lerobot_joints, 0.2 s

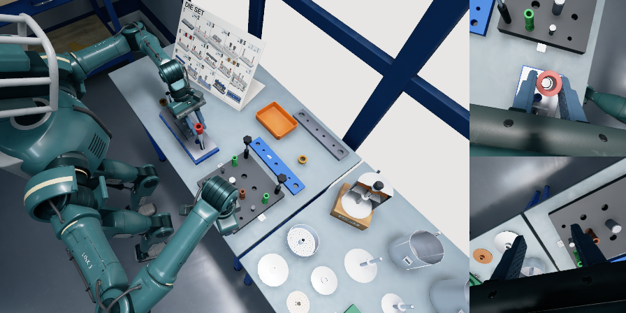R joints 111 75 -92 103 -80 107 -150, 401 -398 1056, 0 0 -100, 0 100 0, 62. L joints 88 23 -77 104 87 -72 -172, 439 -56 1016, 15 -50 -86, -96 -29 0, 29. Torso joints 362. Base. Camera 349 -600 1808, 18 44 -88, 93 -38 1
{"right_j1.pos": 111.5, "right_j2.pos": 75.1, "right_j3.pos": -91.8, "right_j4.pos": 103.5, "right_j5.pos": -80.0, "right_j6.pos": 106.9, "right_j7.pos": -150.2, "right_grip.pos": 56, "left_j1.pos": 87.7, "left_j2.pos": 23.2, "left_j3.pos": -76.9, "left_j4.pos": 104.2, "left_j5.pos": 86.9, "left_j6.pos": -71.5, "left_j7.pos": -172.3, "left_grip.pos": 26, "t1.pos": 361.8, "forward.pos": 0.0, "left.pos": 0.0, "turn_left.pos": 0.0}

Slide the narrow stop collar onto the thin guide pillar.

{"right_j1.pos": 111.3, "right_j2.pos": 75.2, "right_j3.pos": -91.9, "right_j4.pos": 103.7, "right_j5.pos": -80.2, "right_j6.pos": 106.6, "right_j7.pos": -150.2, "right_grip.pos": 56, "left_j1.pos": 86.8, "left_j2.pos": 23.4, "left_j3.pos": -77.2, "left_j4.pos": 104.6, "left_j5.pos": 86.0, "left_j6.pos": -70.9, "left_j7.pos": -172.2, "left_grip.pos": 0, "t1.pos": 364.1, "forward.pos": 0.1, "left.pos": -0.3, "turn_left.pos": 0.0}
